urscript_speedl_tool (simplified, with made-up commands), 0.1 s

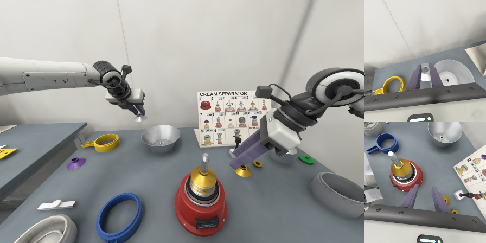R 168 275 280, -40 89 23, 50 0 87, 46. L -209 235 550, 3 74 67, 100 0 -5, 26. Base. Camera 1207, 0 46 89, 100 0 0

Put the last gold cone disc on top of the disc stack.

right: speedl(in_tool([-0.093, 0.200, 0.094, -0.19, -0.01, 0.45]), a=5)
right: rq_move(164)
left: speedl(in_tool([0.014, 0.130, -0.199, -0.26, -0.01, 0.27]), a=5)
left: rq_move(224)
set_base([0.000, 0.000, 0.00])
